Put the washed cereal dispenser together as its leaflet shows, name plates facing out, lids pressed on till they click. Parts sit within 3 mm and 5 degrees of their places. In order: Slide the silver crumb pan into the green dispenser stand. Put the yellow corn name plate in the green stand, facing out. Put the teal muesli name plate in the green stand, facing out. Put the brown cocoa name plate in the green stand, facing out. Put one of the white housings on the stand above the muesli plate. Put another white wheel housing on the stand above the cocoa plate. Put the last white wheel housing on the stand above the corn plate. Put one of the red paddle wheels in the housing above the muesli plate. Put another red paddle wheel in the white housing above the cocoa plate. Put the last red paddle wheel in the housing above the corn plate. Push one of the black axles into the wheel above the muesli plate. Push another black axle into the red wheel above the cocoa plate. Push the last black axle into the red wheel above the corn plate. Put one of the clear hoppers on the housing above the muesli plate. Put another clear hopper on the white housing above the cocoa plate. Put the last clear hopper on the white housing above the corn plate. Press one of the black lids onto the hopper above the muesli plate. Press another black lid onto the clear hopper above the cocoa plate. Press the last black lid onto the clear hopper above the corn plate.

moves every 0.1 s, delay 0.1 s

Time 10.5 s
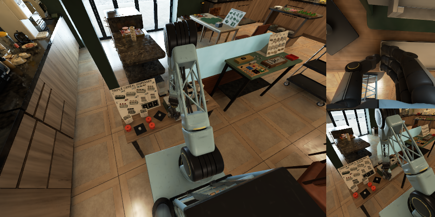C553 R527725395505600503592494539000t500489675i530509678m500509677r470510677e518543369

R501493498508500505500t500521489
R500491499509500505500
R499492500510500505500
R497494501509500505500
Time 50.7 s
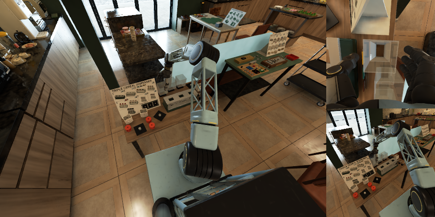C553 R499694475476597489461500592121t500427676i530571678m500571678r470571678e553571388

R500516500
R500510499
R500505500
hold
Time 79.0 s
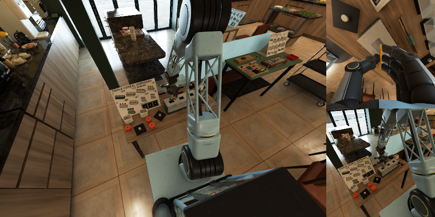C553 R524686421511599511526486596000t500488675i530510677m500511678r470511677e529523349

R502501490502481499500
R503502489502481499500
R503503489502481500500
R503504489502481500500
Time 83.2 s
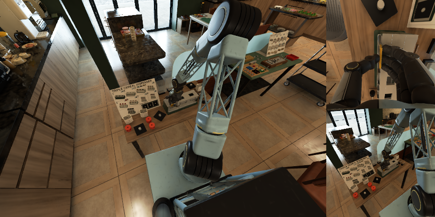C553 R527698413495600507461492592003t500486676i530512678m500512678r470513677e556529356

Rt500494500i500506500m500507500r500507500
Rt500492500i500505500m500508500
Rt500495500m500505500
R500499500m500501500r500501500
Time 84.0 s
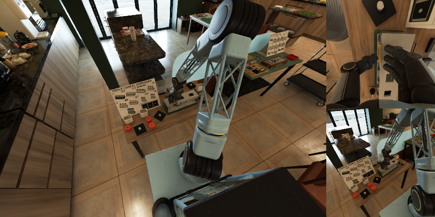C553 R526694413496600507461492592016t500480675i530518678m500519678r470519677e556527354

hold
R500497501
hold
hold
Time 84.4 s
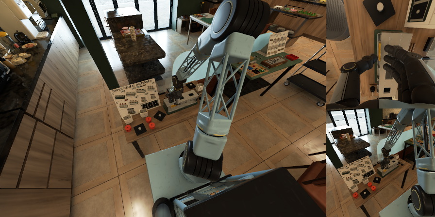C553 R526691413496600507461492592016t500480675i530518678m500519678r470519677e556525351

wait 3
R501500502499504500500t500501500m500499500r500498500
R501500505499509500500t500502500i500499500r500500501
R501500508499514500500t500501500
R502500510499517500500t500501500
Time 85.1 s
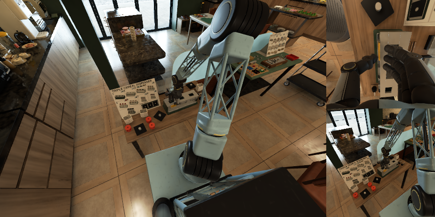C553 R526691414497600506467493594015t500480675i530518678m500518678r470518678e556526351

R502500512499519500500t500499500r500499500
R502500512499520499500
R501500512499520499500
R501500511499520500500r500499500e493504505
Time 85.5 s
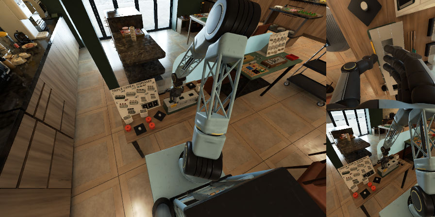C553 R527691418498600505493495600014t500480675i530517678m500518678r470519678e551527353

R502500512499520500500
R502500512499519500500
R501499512499519500500
R502500511499520500500
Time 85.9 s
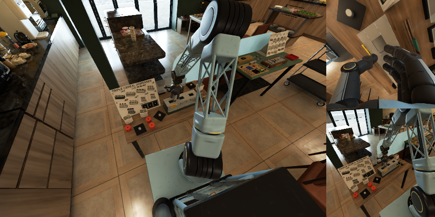C553 R528691423500600504522496597015t500480675i530517678m500518678r470518678e548528356

R503500512499520500500
R501500512499519501500
R501500512499520501500
R502500511499520501500
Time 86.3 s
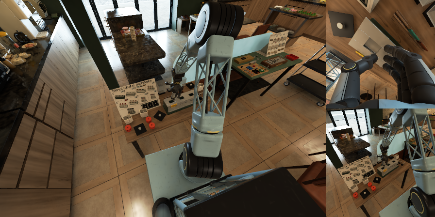C553 R529691428500600502549498587015t500480675i530517678m500518678r470518678e545530358

R502500512499520500500
R502499511499519500500
R502499512500519501500
R503500511500520501500e499505505
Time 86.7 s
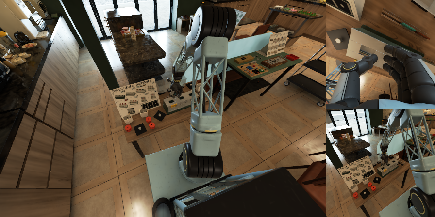C553 R529691433499600500572500569015t500480675i530517678m500518678r470518678e541532361

R502500511499520501500e498506506
R501500511499519501500
R501500512500519501500
R502500512500520501500
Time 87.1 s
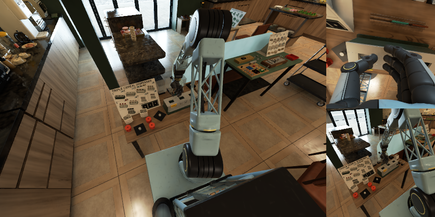C553 R530691438498600500589502545015t500480675i530517678m500518678r470518678e540534363

R503500512500520501500
R502500511500519501500
R502500511500519501500
R502499512500520501500
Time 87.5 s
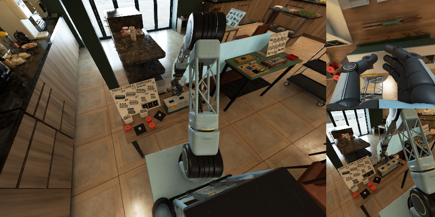C553 R531691443496600500598504518015t500480675i530517678m500518678r470518678e537537365

R502500511500520502500
R501500511500520502500
R503500511500520501500
R502500512501519501500
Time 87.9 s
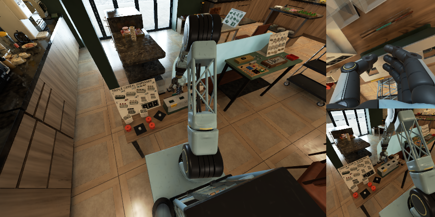C553 R532691448494600501599506488015t500480675i530517678m500518678r470518678e535539367

R502500512501519501500
R502501511501520501500
R502503511501520501500
R501506511501519501500e496507506
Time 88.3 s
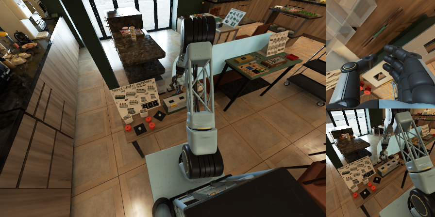C553 R533691453493600504591508460015t500480675i530517678m500518678r470518678e532541368

R502510511500519501500
R502513511501520501500
R501516511501520501500
R502518511501520501500
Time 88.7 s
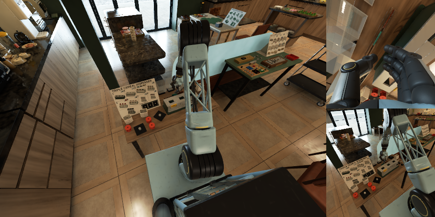C553 R533695458493600506576509436015t500480675i530517678m500518678r470518678e529545372

R502520511501519501500
R502521511502519500500
R501521510502517500500
R501522508501514500500
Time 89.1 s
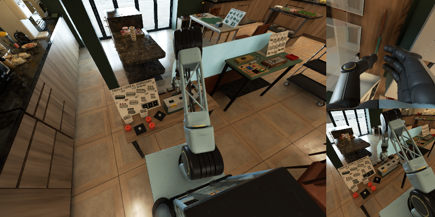C553 R534703463494599509554511417015t500480675i530517678m500518678r470518678e525552376

R501520505501510500500
R500515503501506500500
R500508501
hold
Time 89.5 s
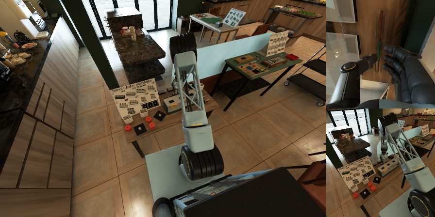C553 R534711465496599511541512409015t500480675i530517678m500518678r470518678e523558380

hold
hold
hold
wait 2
R499506503502501501500
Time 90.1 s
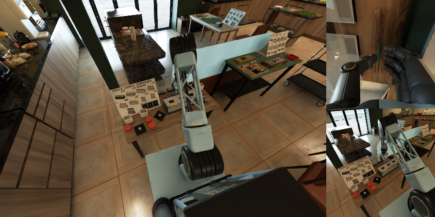C553 R534712465496599511540512409015t500480675i530517678m500518678r470518678e523559380

R497512506503502502500
R498516505
R498516502
R499513500
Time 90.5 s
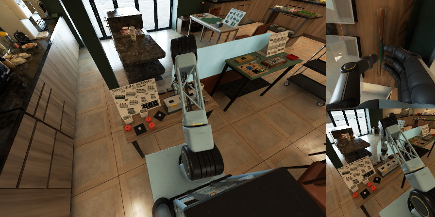C553 R534716467494599514539515409015t500480675i530517678m500518678r470518678e524561382

R500508500
hold
R500501500
Rt500501500i500499500m500499500r500498500
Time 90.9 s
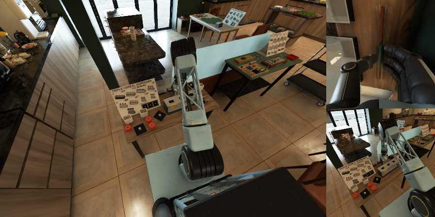C553 R533720467494599514539515409015t500480675i530517678m500518678r470518678e524564384

Rt500504500i500496500m500496500r500495500
Rr500495500
Rt500504500i500496500m500496500r500495500
Rt500504500i500495500m500496500r500494499
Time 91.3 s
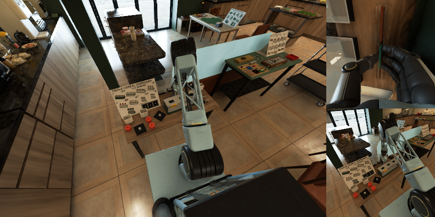C553 R534720467494599514539515409009t500483675i530514678m500515678r470513678e524564384

Rt500504500m500496500r500494499
Rt500501500i500495500m500496500r500495500
Rt500499500i500501500m500495500r500501500
Rt500501500i500499500m500500499r500499500
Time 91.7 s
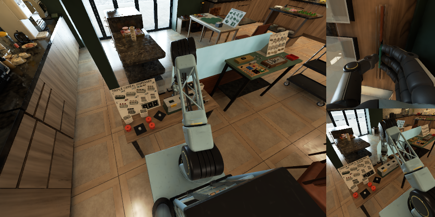C553 R534720467494599514539515409004t500484676i530511678m500511678r470510679e524564384

Rt500511496i500496498m500497499r500495498
Rt500519492i500490496m500493497r500490496
Rt500524488i500487494m500489495r500487494
Rt500521489m500489495
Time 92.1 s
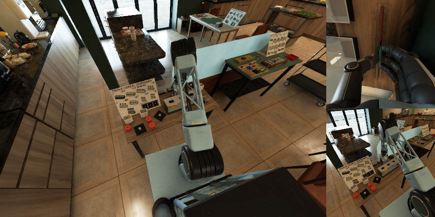C553 R533720467494599514539515409000t500487675i530510678m500510678r470509678e524564384

R500499500t500521489i500486494m500488495r500486494
R500492500
R500485500
R500484500r500487494
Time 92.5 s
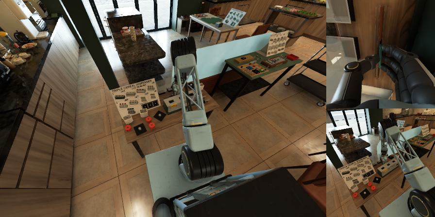C553 R534718467494599514539515409000t500487675i530510678m500510678r470509678e524563383

R500489500
R500495500
hold
hold
